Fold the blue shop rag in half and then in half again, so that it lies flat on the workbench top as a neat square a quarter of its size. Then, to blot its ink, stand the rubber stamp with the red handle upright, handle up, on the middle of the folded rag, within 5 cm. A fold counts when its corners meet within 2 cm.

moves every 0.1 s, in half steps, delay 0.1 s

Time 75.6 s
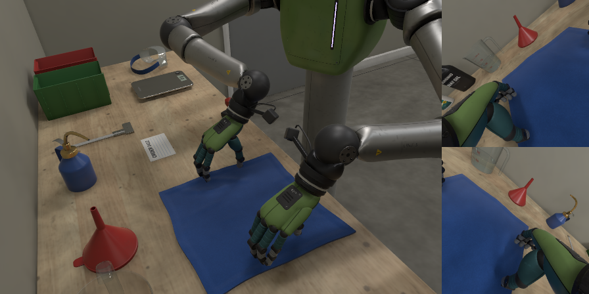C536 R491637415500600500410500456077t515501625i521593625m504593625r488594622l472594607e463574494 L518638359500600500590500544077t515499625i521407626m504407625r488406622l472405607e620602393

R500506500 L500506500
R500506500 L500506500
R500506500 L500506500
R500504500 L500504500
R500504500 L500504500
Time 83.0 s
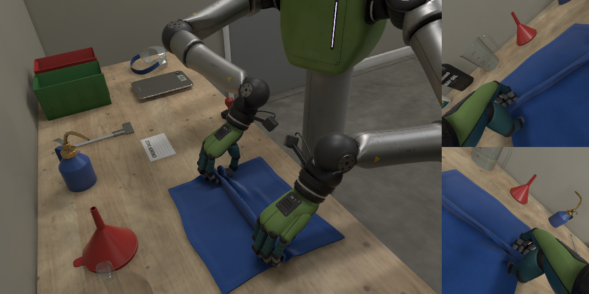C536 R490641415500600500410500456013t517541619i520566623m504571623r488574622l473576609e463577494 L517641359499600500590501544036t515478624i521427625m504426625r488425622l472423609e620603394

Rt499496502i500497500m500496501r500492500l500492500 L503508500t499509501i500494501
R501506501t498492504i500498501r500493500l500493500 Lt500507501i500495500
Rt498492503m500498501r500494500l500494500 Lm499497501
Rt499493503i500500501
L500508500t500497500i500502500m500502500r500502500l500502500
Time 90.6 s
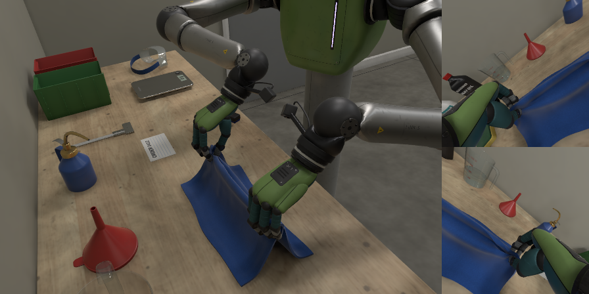C536 R486620413492600496410492457003t517542622i523560626m504560625r488553622l472555609e461566494 L513620357493600497590508544000t517457622i522440626m504443625r488448621l473445610e616597390

R485470492 L486470494498500504500
R486472491500500503500e499478499 L486474494t502473486m501508496
R486474491498500504500 L485476492499500501500l500501500
R486474491 L485476492497500503500i498521492
R486478494500500503500 L486478494
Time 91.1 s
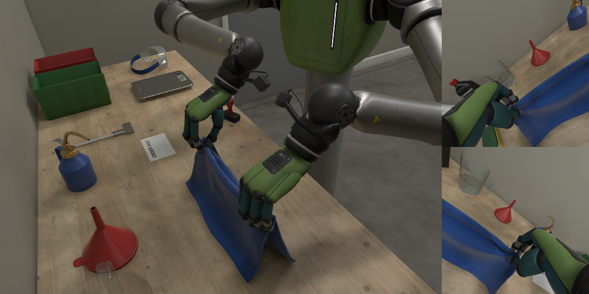C536 R482612410490599495410489457003t517542622i523561626m504560625r488553622l472555609e460562495 L508613355490599495589511543000t517457623i522440626m504443625r488448621l473446610e612595389

R486480494500500503500 L486480494500500503500
R489482494 L487482495t502472485
R490486495499500501500 L492486494499500501500
R496492498 L496492496r500501500
hold
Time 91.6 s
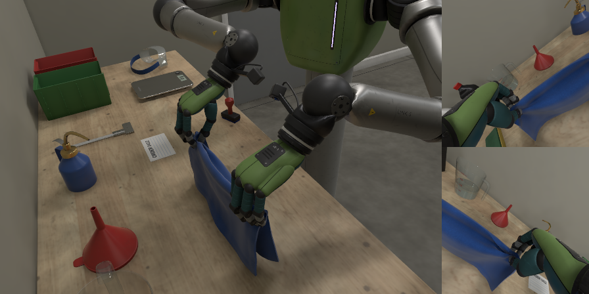C536 R479608409488599495411487457003t517542622i523561626m504560626r488553622l472555609e460559495 L506609353489599494589513543000t518457623i523441626m504443625r488448621l473446610e609594389

hold
hold
hold
hold
hold
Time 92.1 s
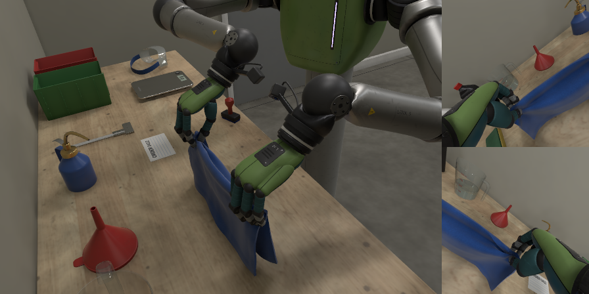C536 R479608409488599494411487457003t517542622i523561626m504560626r488553622l472555609e460559495 L506609353489599494589513543000t518457623i523441626m504443625r488449621l473446610e609594389

hold
hold
hold
hold
hold
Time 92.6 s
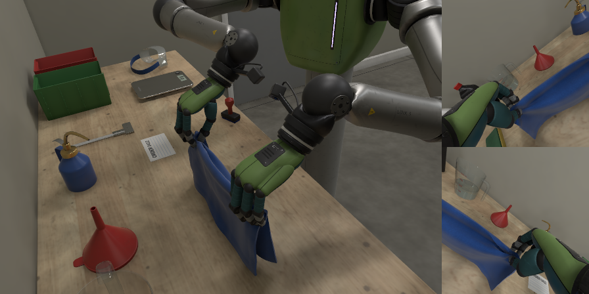C536 R479608409488599494411487457003t517542622i523561626m504560626r488553622l472555609e460559495 L506609353489599494589513543000t518457623i523441626m504443625r488449621l473446610e609594389

hold
hold
hold
hold
R504502502498500504500 L506502503498500504500
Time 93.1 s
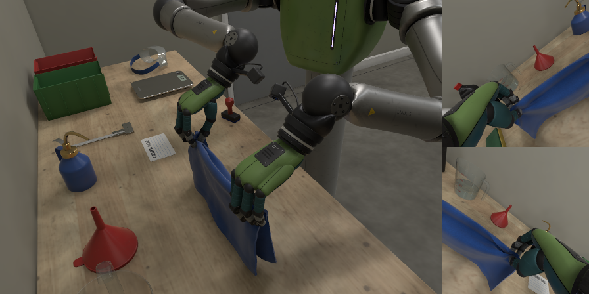C536 R479608409488599494411487457003t517542622i523561626m504560626r488553622l472555609e460559495 L506609353489599494589513543000t518457623i523441626m504443625r488449621l473446610e609594389

R511506503496500507500 L511504506497500508500
R517506506495500510500 L517506506495500510500
R517508509494500511500 L517508509495500510500
R519508509494498511500 L519510509494500511500
R519510509495500513500m500489495 L519508509494502514500
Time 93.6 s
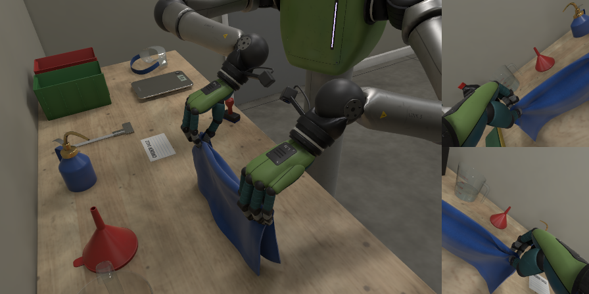C536 R483610411480597490412477458003t518542622i524561626m504560626r488553622l472555609e461560494 L509611355480597490588522543000t518457623i523441626m504443625r488449621l473446610e618597391

R521510508495500513500e512498486 L521508511494502514500
R522510509495500513500 L519510512494500511500m501508496
R524510511494500511500 L522510512495500510500
R524512511497500508500 L524510511497500508500
R525510512498500507500i496479492 L524510514497500508500
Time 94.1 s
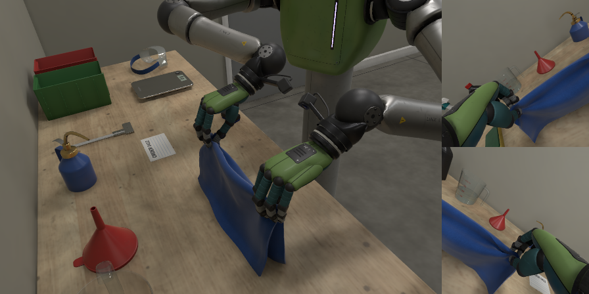C536 R488613413469594485415466459003t518543622i524561626m504560626r488553622l472555609e464562490 L515613358470594485585534541000t518457623i523441626m505443625r488449621l473446610e629600394

R525510512497500508500 L525510512497500508500
R525512512496500507500t502525487 L525512512496500507500
R525514512496500507500r500499500 L525514512496500507500e543494511
R525514512498500507500i500478491 L527514511497500506500
R525514512498500507500e515504486 L528514512498500504500
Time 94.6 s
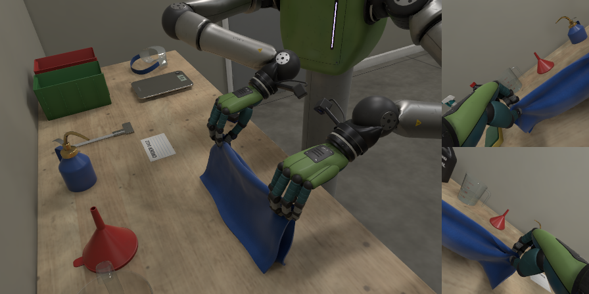C536 R495616416463591482418459460003t516543622i520562626m504560625r488552622l472555609e468564487 L522616361463591482582541540000t518456623i524441626m505443625r488449621l473446610e641600397

R525516512 L525516512
R524516514 L525518512
R522518512 L522518512
R521520511 L522520509
R522522509 L521520511
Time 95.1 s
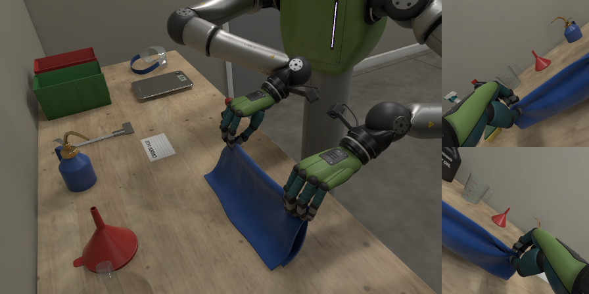C536 R501621420462590482419457460003t516543622i520561626m504560625r488552622l472555609e471568484 L528621364462591481582542539000t518456623i524440626m505443625r488449621l473446610e649599400

R521522508 L521520511
R519522509e513508491 L519522509
R517522509 L517522509
R515522508e512502489 L515522508
R515522508 L515522508
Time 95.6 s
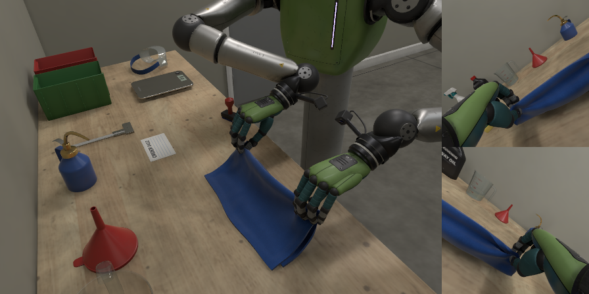C536 R507627422461590482419457460003t516543622i520561626m504560625r488552622l472555609e474571481 L533627367463591481582542540000t518456623i524440626m505443625r488449621l473446610e654598403

R514522506e513502491 L515524508
R512522508 L512522508
R512520508e512506492 L512522508
R513520505 L514522506
R511520503 L513520505499500501500
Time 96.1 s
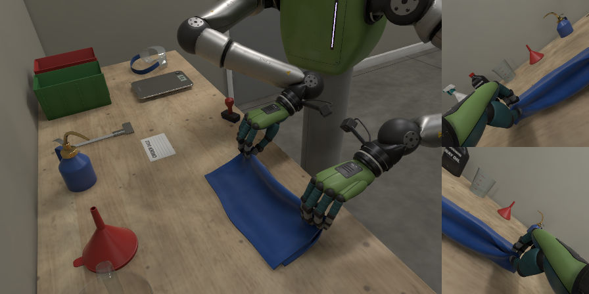C536 R510633424461590482419457460003t516543622i520561626m504560625r488552622l472555609e477573479 L537633369463591482582542539000t518456623i524440626m505443625r488449621l473446610e658598406

R510520505e509508495 L510518505
R510518505 L508518503
R508516503 L508516503
R507516504 L507516504
R507512504e507504496 L506512503
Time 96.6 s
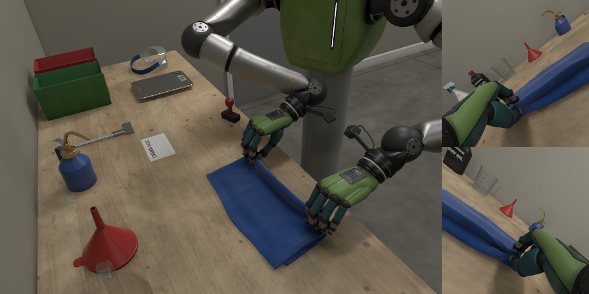C536 R513638425461590482419457460003t516543622i520561626m504560625r488552622l472555609e480576478 L540638370462591481582542539000t518456623i524440626m505443625r488449621l473446610e660599408

R504506502
L501502499
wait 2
Lt501473486
Rt502518492i500483494m501492497r500502500l500502500 Lt500481491i497516493m500506497r500498501l500498500
Rt500502499i500492497m501497498r500506500l500505500 L500498500t498497498i497507497m499501499r500493501l500495500
Rt499492502i501498499m500500499r500508500l500507500 Lt497509502i498500499m499497501r500492500l499492500
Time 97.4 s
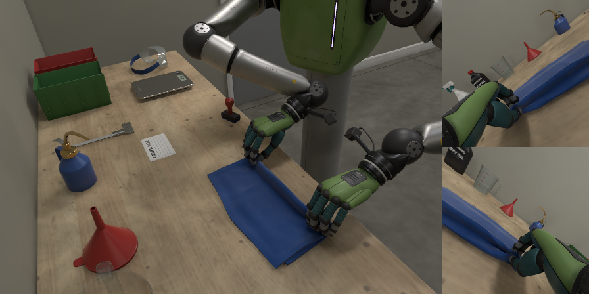C536 R513638425462590482419457460003t516543622i521562626m504560626r488553622l472556609e480575477 L540639370462591481582542539000t518456623i523440626m505443625r488448622l473445609e661599408

Rt498490502i500499499m500500499l500506500 Lt497511502i498500499m500497500r500493500l500493500
Rt498491502i500499499 Lt498511501m500497500r500496500
Rt499494501 Lt499506501
Lt500501500
R500498500499500499500t500498500i500503500m500503500r500503500l500503500 Lt500502500i500496500m500497500r500496500l500496500
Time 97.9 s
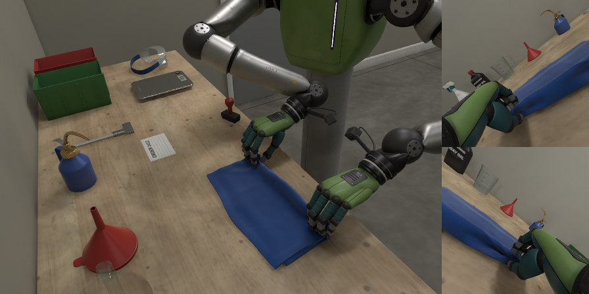C536 R513638425461590482419457460014t515531625i521560625m504560625r488561622l472563609e480575477 L540638370462591481582542539014t515469625i521440625m504439625r488439622l472438609e661599408

R500496500500500494500t500496500i500506501m500506501r500506500l500506500 L500498500503500497500t500504500i500493500m500494500r500494500l500493500
R499496499503500492500t500499500i500504501m500504501r500504500l500504500e488508511 L500496500504500493500t500502500i500497500m500498500r500497500l500497500
R497496500506500489500t500495500i500507500m500507500r500507500l500507500 L499496499505500490500t500506500i500494500m500494500r500494500l500494500
R497494500508500488500t501499500i500502500m500502500r500502500l500502500e482512516 L497496500506500489500t500502500i500498500m500498500r500498500l500498500
R496492498506500486500t501494500i500506500m500506500r500506500l500506500 L496494498506500486500t500507500i500492500m500492500r500492500l500492500
